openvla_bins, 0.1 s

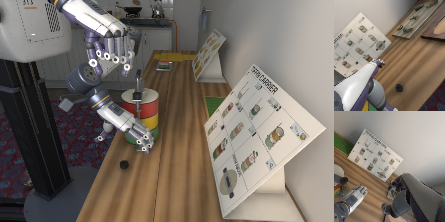R -117 -88 462, -1 88 47, 99 6 -10, 25, tips 15 19 124, 15 75 125, 6 44 74, -10 40 66, -21 39 60. L -132 109 640, -1 88 47, -95 -15 26, 96, tips 15 35 108, 21 -128 108, 4 -128 109, -12 -129 106, -31 -124 85. Base. Camera 473, 1 -88 -47

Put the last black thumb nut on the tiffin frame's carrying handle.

128 128 128 128 128 128 67 128 128 128 128 128 128 128 128 128 128 128 128 128 128 128 128 130 129 128 128 128 255 128 128 128 128 128 128 128 128 128 128 128 128 128 128 128 128 128 128
